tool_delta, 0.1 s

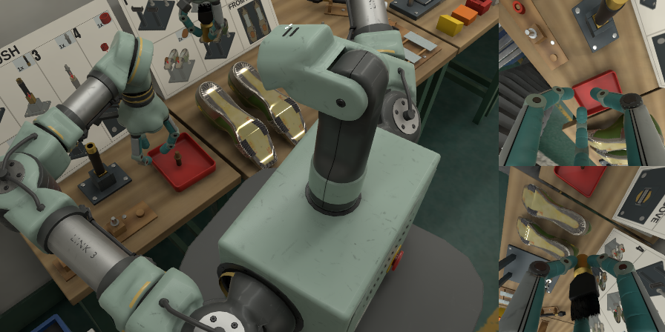R -98 656 903, 0 100 1, -64 -1 77, 21, tips 0 -16 147, 15 9 146, -18 10 147. L -207 771 658, 0 100 0, -68 0 73, 30, tips 0 23 146, 20 -11 146, -20 -12 146. Base. Camera 895, -1 78 62, 100 1 0

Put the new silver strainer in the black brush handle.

R500500499500500500485t499502499i494500498m510495496 L556486491500500500495t500498500i498501500m502501500
